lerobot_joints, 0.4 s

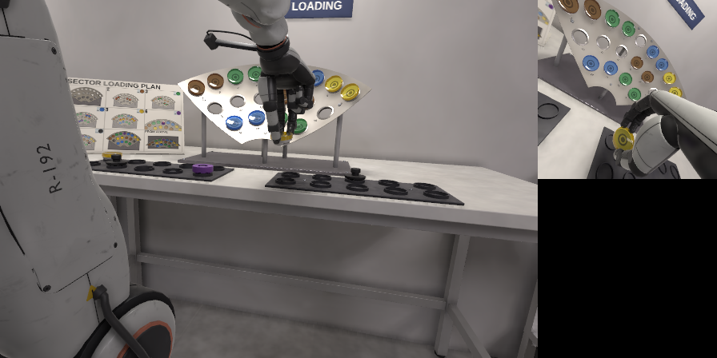R joints 11 -18 104 -15 53 -17, 571 -81 973, 18 -8 -98, 97 -14 19, 46, tips 21 32 176, 34 99 178, 8 99 178, -14 59 80, -31 59 73. Torso joints 203. Base. Camera -144 -202 1007, 96 20 -21, 21 -98 5
{"j1.pos": 10.8, "j2.pos": -17.7, "j3.pos": 104.5, "j4.pos": -14.6, "j5.pos": 52.6, "j6.pos": -16.8, "grip.pos": 33, "thumb_x.pos": 21.3, "thumb_y.pos": 32.0, "thumb_z.pos": 176.1, "index_x.pos": 34.1, "index_y.pos": 98.8, "index_z.pos": 177.9, "middle_x.pos": 8.3, "middle_y.pos": 99.1, "middle_z.pos": 177.6, "ring_x.pos": -14.3, "ring_y.pos": 59.0, "ring_z.pos": 80.1, "little_x.pos": -31.0, "little_y.pos": 59.4, "little_z.pos": 72.6, "t1.pos": 203.4, "forward.pos": 0.0, "left.pos": 0.0, "turn_left.pos": 0.0}

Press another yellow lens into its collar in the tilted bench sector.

{"j1.pos": 9.7, "j2.pos": -16.8, "j3.pos": 102.6, "j4.pos": 0.8, "j5.pos": 40.6, "j6.pos": -32.0, "grip.pos": 23, "thumb_x.pos": 24.5, "thumb_y.pos": 68.9, "thumb_z.pos": 165.0, "index_x.pos": 31.6, "index_y.pos": 79.3, "index_z.pos": 172.9, "middle_x.pos": 7.9, "middle_y.pos": 80.6, "middle_z.pos": 171.4, "ring_x.pos": -14.3, "ring_y.pos": 60.4, "ring_z.pos": 79.2, "little_x.pos": -30.3, "little_y.pos": 59.1, "little_z.pos": 72.5, "t1.pos": 203.4, "forward.pos": 0.0, "left.pos": 0.0, "turn_left.pos": 0.0}
